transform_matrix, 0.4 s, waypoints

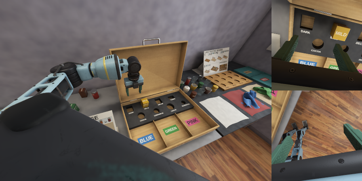R 409 -434 1237, 0 0 -100, 0 -100 0, 110. L 482 240 1012, 2 1 -100, 70 -71 1, 77. Base. Head 26 43. Camera 87 36 1447, 66 32 -68, 43 -90 0
right matrix: 1.000 0.001 0.000 0.409 0.001 -1.000 0.002 -0.434 0.000 -0.002 -1.000 1.237; gripper: 0.110
left matrix: 0.710 0.704 0.016 0.482 0.704 -0.710 0.008 0.240 0.017 0.006 -1.000 1.012; gripper: 0.077
base: 0.000 0.000 0.000
head: 0.449 0.751

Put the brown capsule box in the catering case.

right matrix: 1.000 0.001 0.000 0.409 0.001 -1.000 0.001 -0.434 0.000 -0.001 -1.000 1.238
left matrix: 0.725 0.686 0.066 0.395 0.683 -0.728 0.062 0.338 0.090 0.000 -0.996 1.028
head: 0.448 0.752
